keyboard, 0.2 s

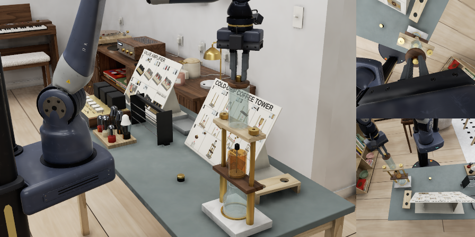R 153 316 1130, 0 100 0, 93 0 -38, 16. Base. Camera 762, -1 36 93, 100 2 0

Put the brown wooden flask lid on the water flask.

> d1 f2 x5
